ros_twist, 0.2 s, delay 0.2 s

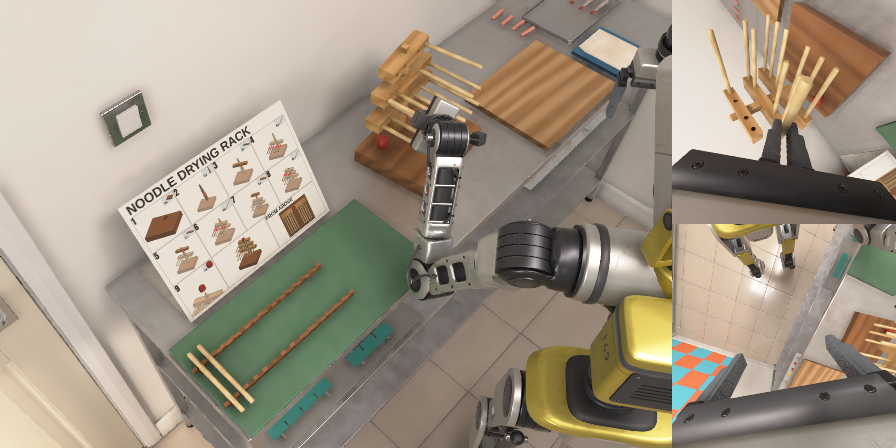R 340 29 445, 0 0 -100, 0 100 0, 110. L 452 411 259, 79 25 -56, -61 33 -72, 9. Base. Camera -570 427 1253, 58 10 -81, 17 -99 0

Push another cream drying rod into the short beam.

right_twist: {linear: {x: 0.000, y: 0.000, z: 0.000}, angular: {x: 0.00, y: 0.00, z: 0.00}}
right_gripper: {position: 0.110}
left_twist: {linear: {x: 0.221, y: -0.105, z: 0.011}, angular: {x: -0.16, y: -0.32, z: 0.06}}
left_gripper: {position: 0.000}
cmd_vel: {linear: {x: 0.000, y: 0.000}, angular: {z: 0.00}}
